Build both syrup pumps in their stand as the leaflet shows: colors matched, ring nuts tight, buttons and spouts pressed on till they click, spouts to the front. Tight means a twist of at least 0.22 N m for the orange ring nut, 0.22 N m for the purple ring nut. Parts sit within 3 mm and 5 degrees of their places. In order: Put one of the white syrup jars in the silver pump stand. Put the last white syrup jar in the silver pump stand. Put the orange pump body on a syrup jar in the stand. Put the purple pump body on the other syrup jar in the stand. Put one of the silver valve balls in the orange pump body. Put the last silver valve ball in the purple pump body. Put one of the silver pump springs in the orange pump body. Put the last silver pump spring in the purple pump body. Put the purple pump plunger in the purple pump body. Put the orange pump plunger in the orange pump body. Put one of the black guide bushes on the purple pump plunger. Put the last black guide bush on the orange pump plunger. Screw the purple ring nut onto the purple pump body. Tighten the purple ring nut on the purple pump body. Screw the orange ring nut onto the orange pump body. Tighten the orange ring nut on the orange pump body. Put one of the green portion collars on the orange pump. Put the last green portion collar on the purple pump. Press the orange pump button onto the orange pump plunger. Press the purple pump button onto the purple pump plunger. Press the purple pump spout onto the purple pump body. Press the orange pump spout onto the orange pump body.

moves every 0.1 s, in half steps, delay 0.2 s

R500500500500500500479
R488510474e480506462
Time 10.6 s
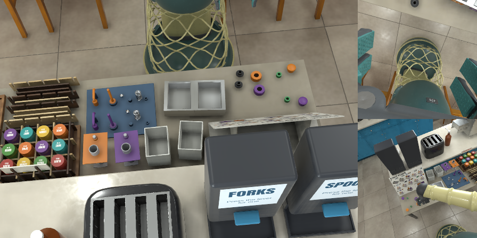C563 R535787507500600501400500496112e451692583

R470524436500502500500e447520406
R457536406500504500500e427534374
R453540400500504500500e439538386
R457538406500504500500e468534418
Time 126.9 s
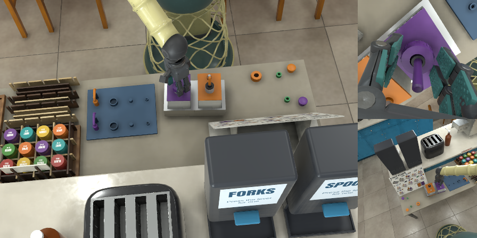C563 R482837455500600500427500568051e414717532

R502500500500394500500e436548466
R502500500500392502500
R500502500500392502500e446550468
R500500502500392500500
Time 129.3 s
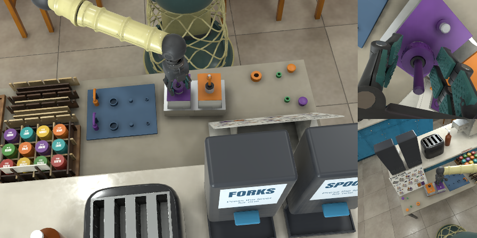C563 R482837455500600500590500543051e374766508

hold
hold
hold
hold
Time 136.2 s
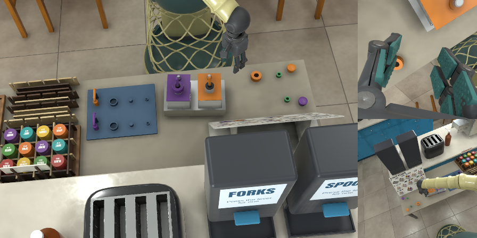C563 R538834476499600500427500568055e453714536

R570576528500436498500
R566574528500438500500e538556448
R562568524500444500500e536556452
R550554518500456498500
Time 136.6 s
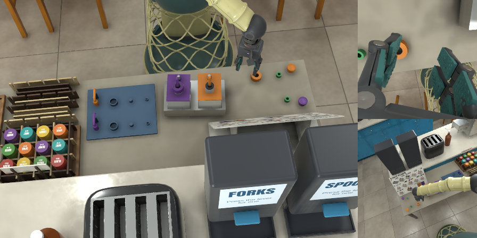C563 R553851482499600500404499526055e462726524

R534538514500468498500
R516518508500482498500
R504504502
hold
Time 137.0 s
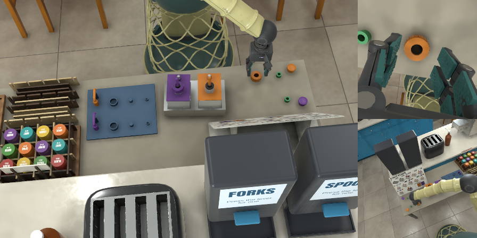C563 R561860485500600500400500501055e467734518

hold
R498524500
R496546500
R498550500e516522490
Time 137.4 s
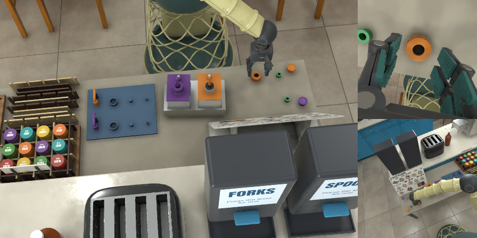C563 R561861485500600500400500501055e468734518

R500540500e514518490
R500522500e508510494
R500506500e502502498
hold
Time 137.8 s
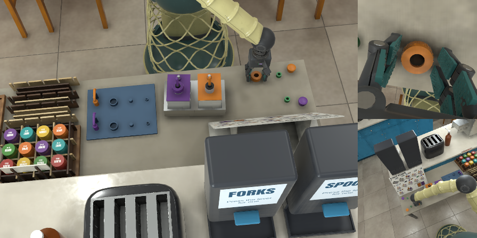C563 R561870485500600500400500501055e471738516

R500498500498500500478
hold
hold
hold
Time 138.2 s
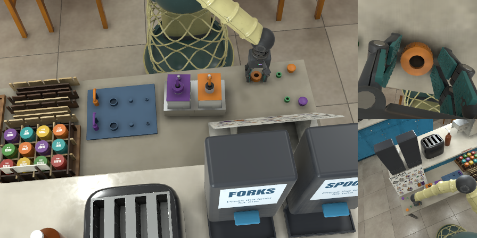C563 R561870485500600500400500501041e471738517

hold
hold
R490472494500476500490
R478446488500448500500e438498480
R466434480500424500500e414508467
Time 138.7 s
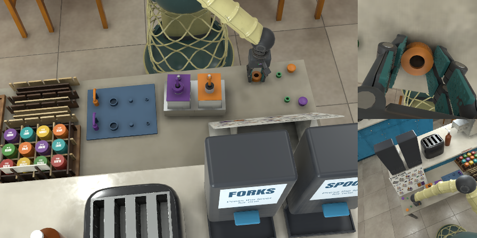C563 R560870485500600500400500498040e468737516

R460436476500406502500e406518461
R458438472500398502500e408524463
R458438474500398502500e412526469
R458438474500400502500e420526474
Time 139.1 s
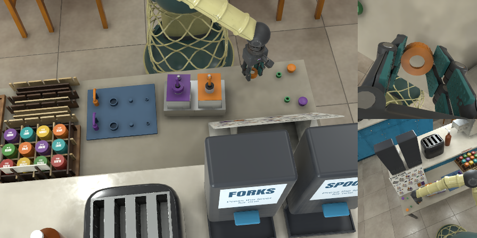C563 R553855480500600500420500440040e448740509

R458440474500400502500e426526476
R460440474498400502500e430528478
R460440476498400502500e436528482
R460440476500400502500e442526486
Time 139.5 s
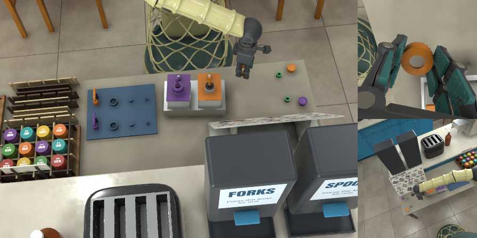C563 R544841475500600500485500401040e431746503

R462440476500402502500e446526488
R462442476500404502500e452524490
R460442476500404502500e456524492
R462446476500404502500e458524492
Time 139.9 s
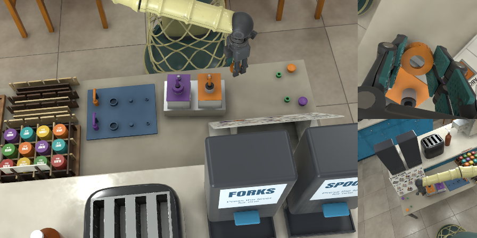C563 R535828469500600500557500418040e418752501

R462456474498404502500e460526492
R462468476500404502500e464530490
R462482476500404502500e466536488
R462494476500404500500e466538488
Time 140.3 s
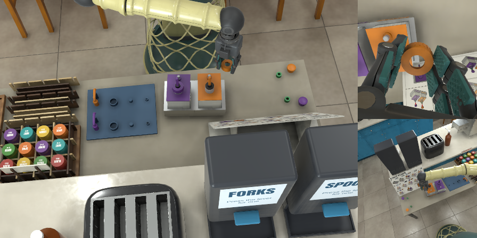C563 R526817464500600500597500477040e410758499

R462498476498404500500e466538490
R462500476498406502500e470538490
R464504478500414502500e474536490
R472512482500426502500e478532492
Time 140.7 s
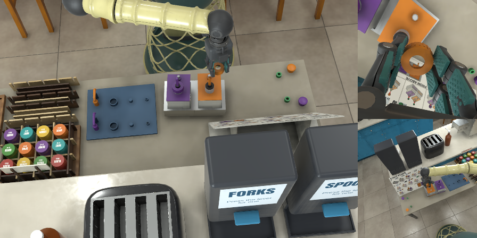C563 R517815459501600500587500548040e402766497

R482510488500454502500
R494504496500482500500
hold
hold
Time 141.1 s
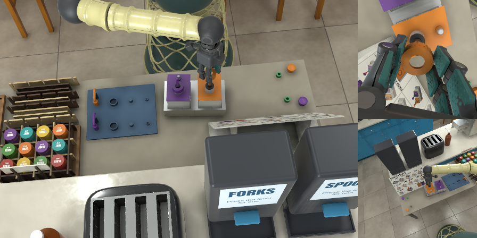C563 R511817455500600500557500582040e399771496

R502534502
R502568502e496530490
R502572500e494536488
R500556500e496526492
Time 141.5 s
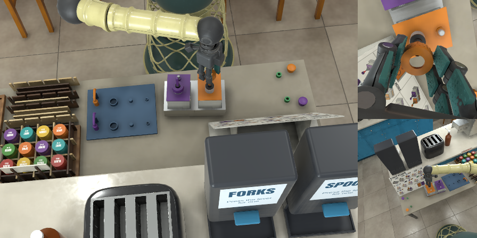C563 R512822455500600500557500582040e398774495

R500528502e498514496
hold
hold
hold
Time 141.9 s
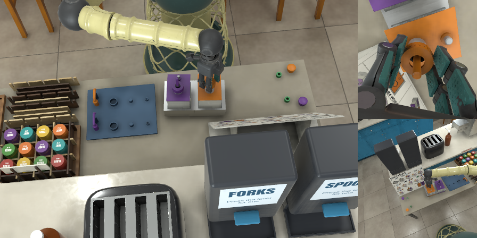C563 R512832455500600500557500582040e398778493

R500508500
R500516500
R500518500
R500516500
hold
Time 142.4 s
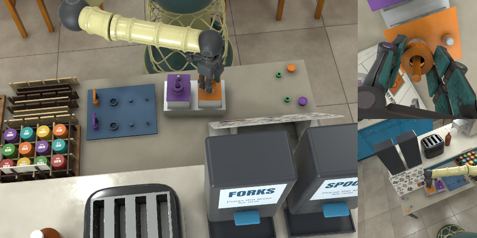C563 R512834455500600500557500582040e397779493

hold
R500502500
R500502500500516500500
R500502500500558500500e500492502
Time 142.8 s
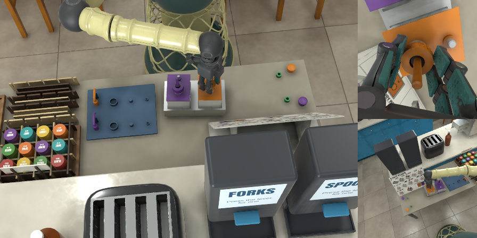C563 R512836455500600500557500582040e398779493

R500502500500592498500
R500502500500604498500e502474508
R500502500502604498500
R500502500502604498500e504474510
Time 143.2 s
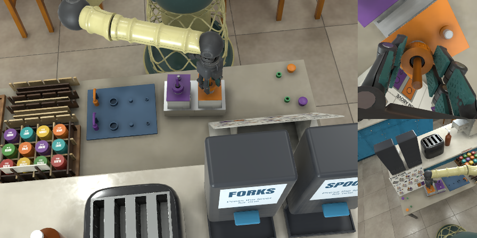C563 R512836455500600500589500546040e398775494

R500502500500606498500e504474510
R500502500500604498500
R502502500500604498500e506470510
R502502502500604500500
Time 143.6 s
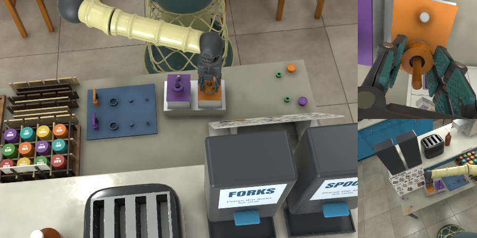C563 R512836455500600500595500468040e399768497

R500502500500604498500e508468514
R500502502498604498500
R500502500500604498500e508466516
R500502502500604498500e508466514
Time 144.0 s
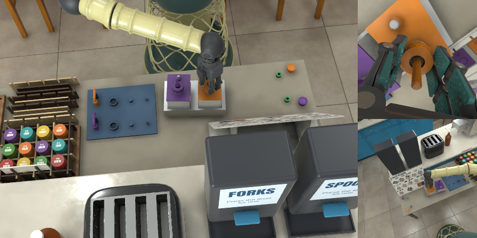C563 R512836455500600501543501410040e402760500

R500502502498604500500e512462518
R500502502498604500500
R500502502500604500500e518458522
R500502502500606500500
